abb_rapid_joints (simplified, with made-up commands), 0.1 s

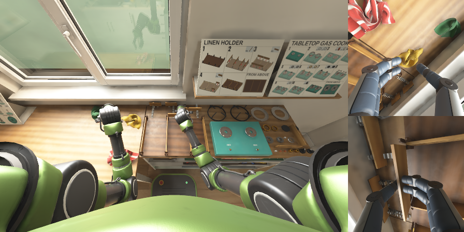R joints -24 6 91 -30 -45 -145, 608 -53 875, 32 -1 -95, -95 0 -32, 0, tips 0 -15 148, 12 0 139, -12 0 139. L joints 12 -4 133 -23 -78 -159, 475 363 1042, 20 16 -97, 75 61 26, 32, tips 0 31 146, 12 -18 147, -12 -18 146. Torso joints 687. Base. Head 0 58. Camera 102 1 1678, 53 0 -85, 0 -100 0
T_ROB_R: MoveAbsJ [-23.5,6.3,90.7,-29.6,-44.6,-145.4], v10, fine, tool0;
T_ROB_R: g_MoveTo 0.0;
T_ROB_R: Set_thumb [0.0,-15.2,148.4];
T_ROB_R: Set_index [11.5,-0.5,138.7];
T_ROB_R: Set_middle [-11.5,-0.4,138.9];
T_ROB_L: MoveAbsJ [11.8,-3.8,133.2,-22.6,-78.4,-158.9], v10, fine, tool0;
T_ROB_L: g_MoveTo 31.9;
T_ROB_L: Set_thumb [0.0,30.9,145.5];
T_ROB_L: Set_index [11.5,-18.3,146.7];
T_ROB_L: Set_middle [-11.5,-17.9,146.5];
Set_torso [686.9];
Set_base [0.0,0.0,0.0];
Set_head [-0.1,58.0];

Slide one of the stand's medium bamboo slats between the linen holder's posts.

T_ROB_R: MoveAbsJ [-23.5,6.2,90.1,-30.0,-44.0,-144.9], v40, fine, tool0;
T_ROB_R: Set_thumb [0.0,12.6,134.6];
T_ROB_R: Set_index [11.5,-17.2,127.2];
T_ROB_R: Set_middle [-11.5,-17.0,127.5];
T_ROB_L: g_MoveTo 31.5;
T_ROB_L: Set_thumb [0.0,31.5,145.7];
T_ROB_L: Set_index [11.5,-19.0,146.8];
T_ROB_L: Set_middle [-11.5,-17.8,146.5];
Set_base [0.1,0.0,0.0];
